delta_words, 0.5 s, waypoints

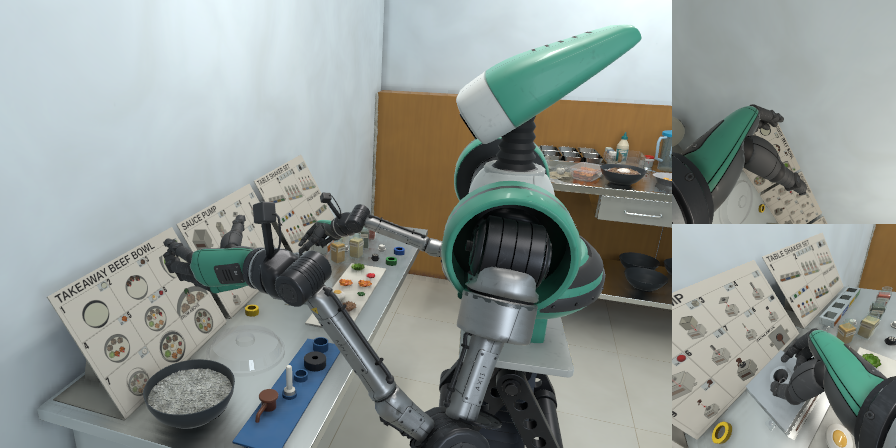R -93 638 1503, -73 69 -5, -7 0 100, 22, tips 15 21 125, 15 72 126, 7 44 66, -10 42 60, -22 40 55. L -204 326 813, -34 -10 94, 91 -28 30, 96, tips 15 12 123, 21 -106 124, 4 -106 125, -13 -107 122, -28 -104 102. Base. Camera 797, 0 35 94, 100 -1 0

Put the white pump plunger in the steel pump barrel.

R right 24 down 9 near 185 ccw 10 open 8t501494500i500506500m500499507r500499505l501499505 L right 1 B500500500
